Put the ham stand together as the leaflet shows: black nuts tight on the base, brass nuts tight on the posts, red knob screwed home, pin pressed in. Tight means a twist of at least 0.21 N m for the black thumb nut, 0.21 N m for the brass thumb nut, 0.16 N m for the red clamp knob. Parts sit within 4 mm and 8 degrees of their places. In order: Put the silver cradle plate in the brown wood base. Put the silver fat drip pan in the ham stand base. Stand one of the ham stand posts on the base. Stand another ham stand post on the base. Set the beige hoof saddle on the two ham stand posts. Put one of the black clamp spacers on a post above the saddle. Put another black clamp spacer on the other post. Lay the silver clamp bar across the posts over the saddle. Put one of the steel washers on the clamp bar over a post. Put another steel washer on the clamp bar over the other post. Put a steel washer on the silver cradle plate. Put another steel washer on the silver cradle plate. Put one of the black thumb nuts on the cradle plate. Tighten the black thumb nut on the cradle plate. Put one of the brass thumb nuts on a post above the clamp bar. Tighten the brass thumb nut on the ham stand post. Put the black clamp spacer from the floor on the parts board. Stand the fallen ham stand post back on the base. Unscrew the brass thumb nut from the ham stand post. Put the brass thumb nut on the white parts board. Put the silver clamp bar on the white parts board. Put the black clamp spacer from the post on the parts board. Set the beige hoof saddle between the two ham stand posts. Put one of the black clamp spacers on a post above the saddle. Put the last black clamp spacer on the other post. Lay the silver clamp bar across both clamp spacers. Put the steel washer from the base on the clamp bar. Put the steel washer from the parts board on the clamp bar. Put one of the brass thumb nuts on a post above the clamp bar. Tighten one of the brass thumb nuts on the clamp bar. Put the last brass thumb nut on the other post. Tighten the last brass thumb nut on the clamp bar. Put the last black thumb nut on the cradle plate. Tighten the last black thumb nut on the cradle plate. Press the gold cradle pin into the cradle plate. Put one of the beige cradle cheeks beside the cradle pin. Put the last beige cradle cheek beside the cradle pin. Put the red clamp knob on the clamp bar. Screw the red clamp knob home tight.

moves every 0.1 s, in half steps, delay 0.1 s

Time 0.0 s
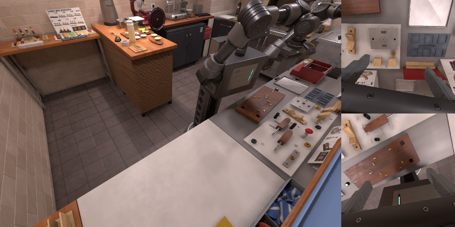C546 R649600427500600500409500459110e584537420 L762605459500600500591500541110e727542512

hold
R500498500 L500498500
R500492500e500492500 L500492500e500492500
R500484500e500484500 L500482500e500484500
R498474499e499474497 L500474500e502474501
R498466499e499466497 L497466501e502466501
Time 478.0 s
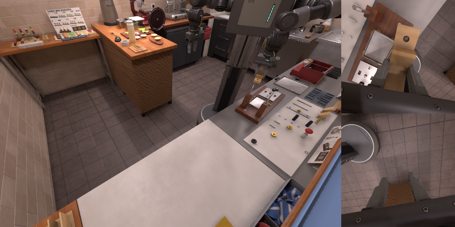C546 R537604505500600500424500435042e504521554 L637618444501600500414501552035e691523438

L492500458500438500500
L492502456500436500500
L492502456500436500500
L493502458500436500500e491508501
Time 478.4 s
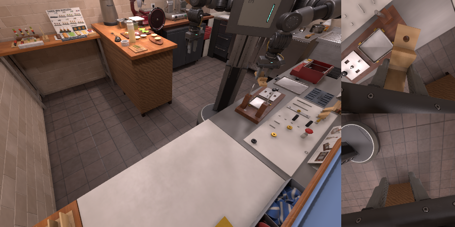C546 R537604505500600500424500435042e504521554 L635617436501600501401501513035e691525438

L493502458500436500500e485494505
L492502458498436499500e485496505
L490502457498436499500e486508503
L493504460500440500500e487516501
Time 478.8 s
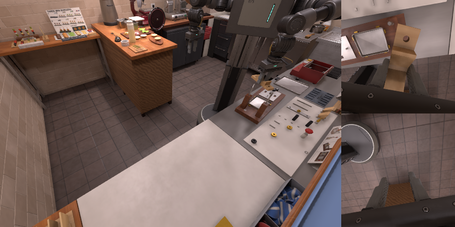C546 R537604505500600500424500435042e504521554 L633618428501600501405501470035e689526439

L493506465500446500500
L495512474500462500500
L497518486500478500500
L500514496500490500500
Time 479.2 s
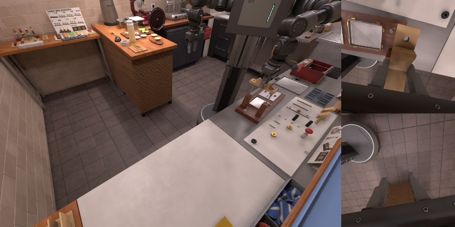C546 R537604505500600500424500435042e504521554 L632619421500600502421501438035e686529439

L501506498
hold
hold
hold
L513500512
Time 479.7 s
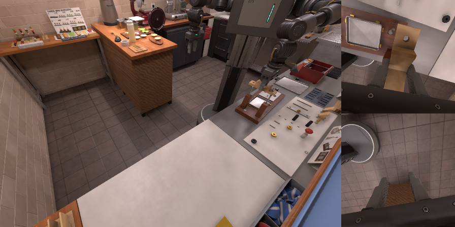C546 R537604505500600500424500435042e504521554 L632621420500600502424501435035e686531439

L524502521
L531506524
L527508520498500499500
L516510513
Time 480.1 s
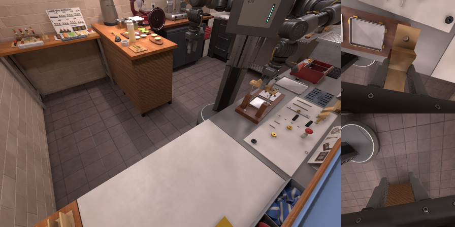C546 R537604505500600500424500435042e504521554 L635622423500600501424501435035e690531437

L506508507
L499508502
L499508502
L500506500
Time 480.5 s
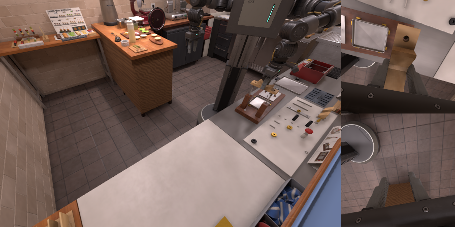C546 R537604505500600500424500435042e504521554 L637623424501600501424501435035e692532437

hold
hold
hold
hold
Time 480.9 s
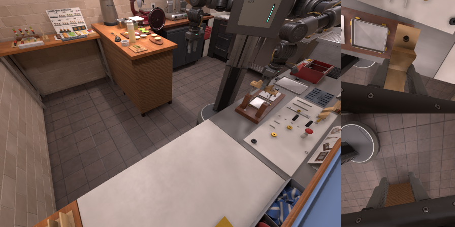C546 R537604505500600500424500435042e504521554 L637624424501600501424501435035e692532437

L499514502
L500528500
L500542500
L501544498
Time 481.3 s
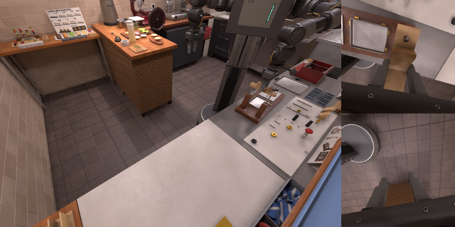C546 R537604505500600500424500435042e504521554 L637628424501600501424501435035e692534437

L502550501
L502550501
L499548502
L499544502
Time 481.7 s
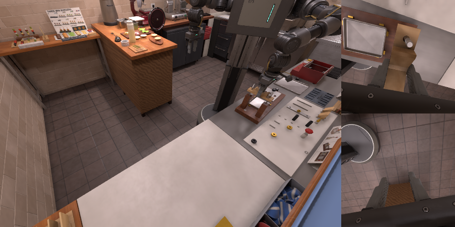C546 R537604505500600500424500435042e504521554 L637638424501600501424501435035e690541437

L500534500
L500524500501500503500
L500516500
L502512501
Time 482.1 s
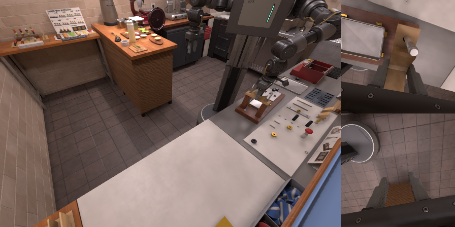C546 R537604505500600500424500435042e504521554 L637644425500600501424501435035e689546437

hold
hold
hold
L500502500501500498515
hold
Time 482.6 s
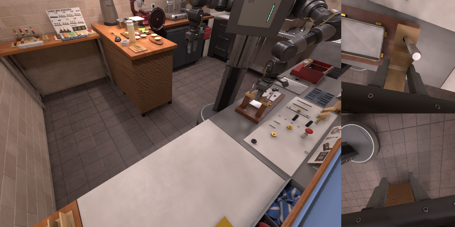C546 R537604505500600500424500435042e504521554 L637645424500600501424500435035e690547437

hold
hold
hold
hold
hold
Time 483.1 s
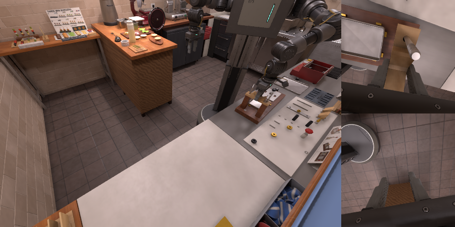C546 R537604505500600500424500435042e504521554 L637645424500600501424501435038e689547437

hold
L500492500
L502474501
L502452501e506460496
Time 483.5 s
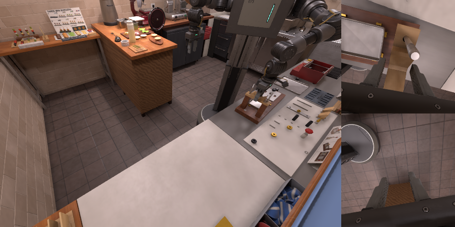C546 R537604505500600500424500435042e504521554 L637644424500600501424501435050e689547437

L502432501
L520436515500500500484
L553454535
L584484548
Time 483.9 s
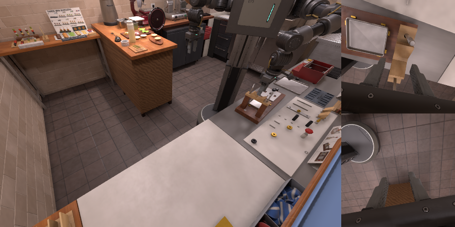C546 R537604505500600500424500435042e504521554 L639633426500600501424501435045e692538436

L601508548500500500500
L607526540
L608538532
L605544519e594524502
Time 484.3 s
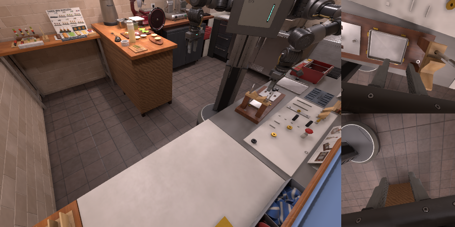C546 R537604505500600500424500435042e504521554 L656634434500600500424500435034e710538434

L605548508500500500500e594522508
L603548491
L602550477
L598550462
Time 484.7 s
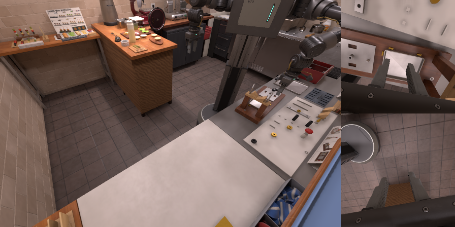C546 R537604505500600500424500435042e504521554 L679644435500600500424500435034e729543436

L592548449
L589548437
L581546430e540516514
L574546426
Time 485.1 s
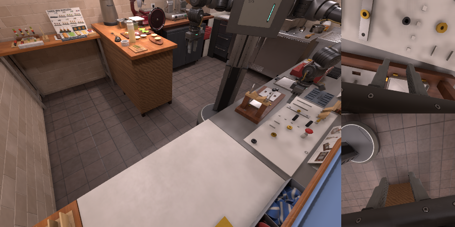C546 R537604505500600500424500435042e504521554 L697654425500600501424501435034e743548439

L561544426
L545542443
L525538465
L510528487
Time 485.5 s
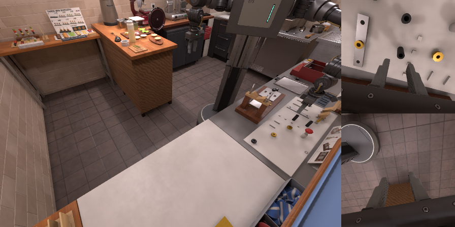C546 R537604505500600500424500435042e504521554 L708662413500600501424501435034e745552441

L502514496
hold
hold
hold
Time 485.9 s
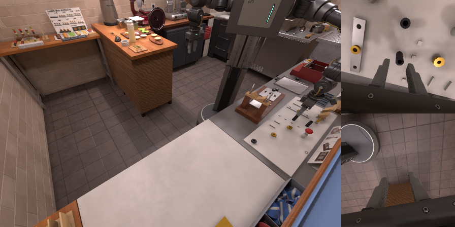C546 R537604505500600500424500435042e504521554 L709665412500600501424500435034e744555441

L499510497
L496522494498500499500
L497530497
L498530499
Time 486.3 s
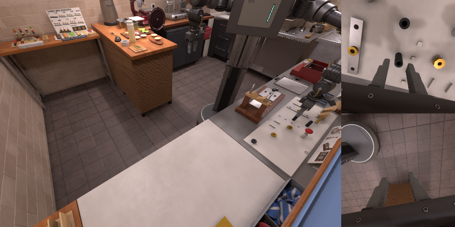C546 R537604505500600500424500435042e504521554 L708668411500600500424500435034e743556440

L500528500
L500522500
L502514501
hold
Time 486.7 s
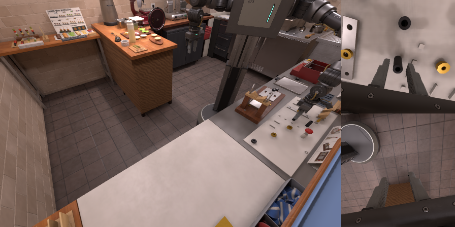C546 R537604505500600500424500435042e504521554 L708673411500600500424500435034e741560440

hold
L498500499500500500466
hold
hold
hold
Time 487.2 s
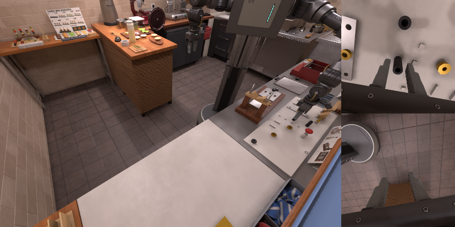C546 R537604505500600500424500435042e504521554 L708673411500600500424500435024e741560440

hold
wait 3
L500482500
L497464501
L484438502e507458494
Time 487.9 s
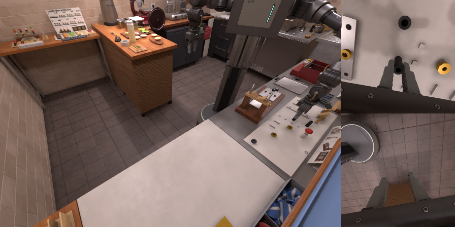C546 R537604505500600500424500435042e504521554 L708672411500600500424500435016e741560440

L468426504e500450494
L444418505e483448489
L425420508e469452487
L414422508
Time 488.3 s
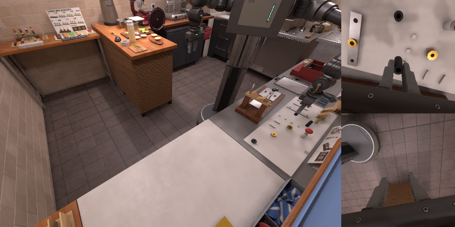C546 R537604505500600500424500435042e504521554 L702659411500600499424500435016e742551439

L413422507
L414424508
L416426509
L416426509
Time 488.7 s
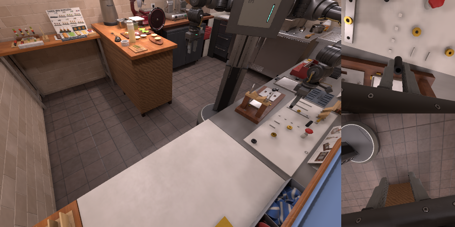C546 R537604505500600500424500435042e504521554 L686644413500600500424500435016e733543436

L414424508
L413424507
L413426507e429452499
L412430509e423450503
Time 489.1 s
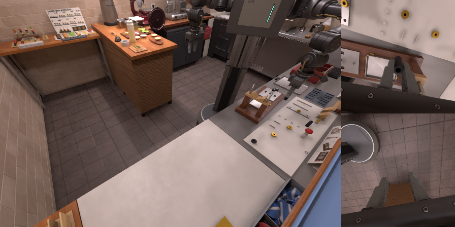C546 R537604505500600500424500435042e504521554 L669629414500600500424500435016e721535435

L410430508e416440509
L412440509e415448513
L419454508
L441484506
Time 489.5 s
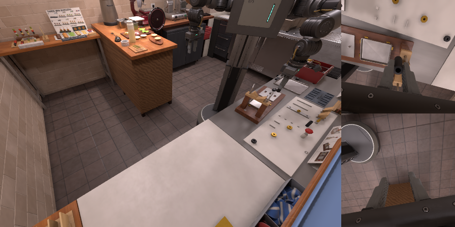C546 R537604505500600500424500435042e504521554 L652616416501600500424500435016e705525436

L469508502
L492516499
hold
hold
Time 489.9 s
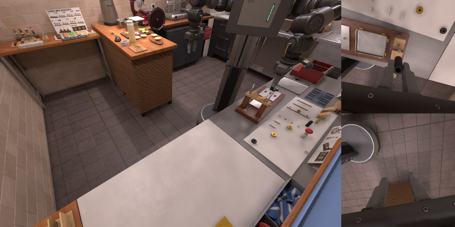C546 R537604505500600500424500435042e504521554 L644615416501600500424500435016e697524437

hold
hold
L505502493500502500500
L512506486
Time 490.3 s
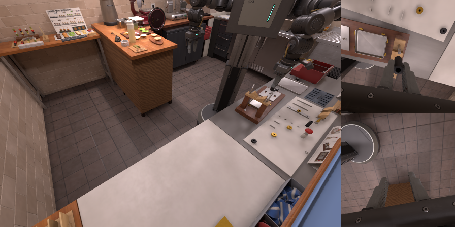C546 R537604505500600500424500435042e504521554 L644615416500600500424500435016e697525437

L514510486
L510510491
L503508497
L500506500
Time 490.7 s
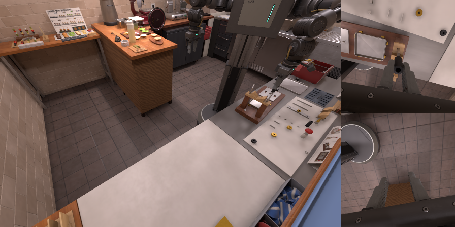C546 R537604505500600500424500435042e504521554 L646617414500600500423500436016e698526437

L499506502
L500508500
hold
hold
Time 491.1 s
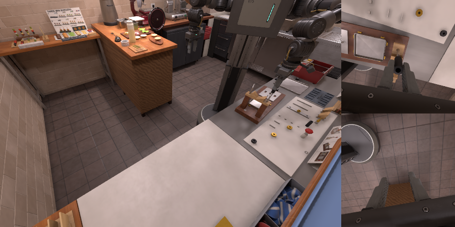C546 R537604505500600500424500435042e504521554 L646618414500600500423500436016e698527436

hold
hold
hold
L499514502
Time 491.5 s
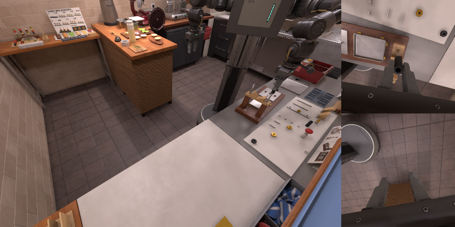C546 R537604505500600500424500435042e504521554 L646619414500600500423500436016e698527436

L500530500
L502546501
L501550498
L500552500498500499500
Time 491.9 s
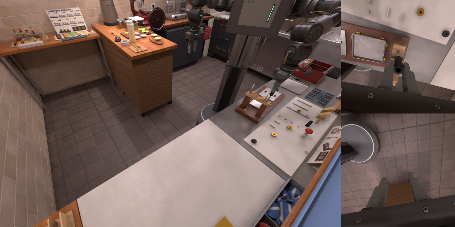C546 R537604505500600500424500435042e504521554 L646623414500600500423500436016e698530436

L500548500
L501538503
L500528500
L500518500
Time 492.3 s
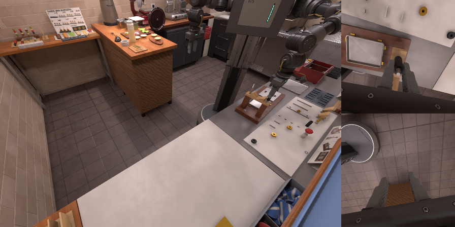C546 R537604505500600500424500435042e504521554 L646633414501600499423500436016e696536436

L500512500
L502506501
hold
hold
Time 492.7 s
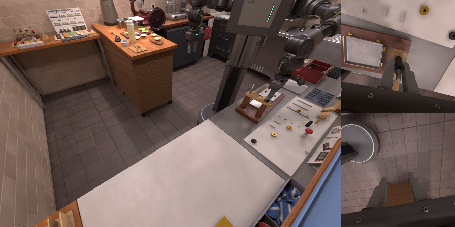C546 R537604505500600500424500435042e504521554 L646636414501600499423500436016e696538436

hold
hold
hold
L500502500
hold
hold
L500502500500500500516
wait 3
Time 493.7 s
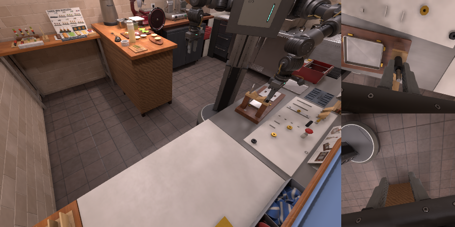C546 R537604505500600500424500435042e504521554 L646636414501600499423500436019e696539436

hold
hold
L500490500
L500474500
L500446500
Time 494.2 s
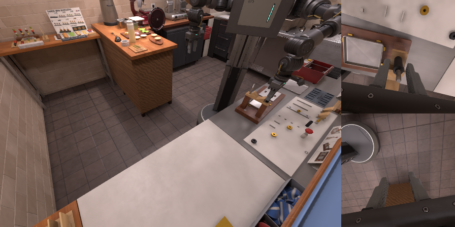C546 R537604505500600500424500435042e504521554 L646636414501600499423500436032e696539436

L502420501e505440504
L521418496500500500504
L557444489
L589484483
